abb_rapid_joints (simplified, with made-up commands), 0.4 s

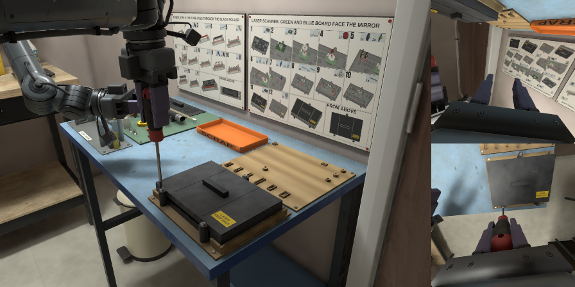R joints -25 10 -26 122 -23 -95 -134, 222 -102 190, 0 0 -100, 8 -100 0, 31. L joints 7 33 -90 76 52 28 40, 317 54 162, 70 -71 0, 71 70 0, 44. Torso joints 728. Base. Camera -34 -605 385, 56 72 -41, 78 -63 -3
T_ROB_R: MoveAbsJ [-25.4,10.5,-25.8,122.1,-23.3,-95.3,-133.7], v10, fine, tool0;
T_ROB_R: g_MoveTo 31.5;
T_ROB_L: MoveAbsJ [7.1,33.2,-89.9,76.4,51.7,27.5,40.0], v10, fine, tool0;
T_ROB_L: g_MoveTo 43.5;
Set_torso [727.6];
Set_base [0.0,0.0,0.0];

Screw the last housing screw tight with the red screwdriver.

T_ROB_R: MoveAbsJ [-24.7,13.2,-28.8,121.5,-14.9,-93.9,-114.4], v30, fine, tool0;
T_ROB_R: g_MoveTo 0.1;
Set_base [0.1,0.1,0.0];
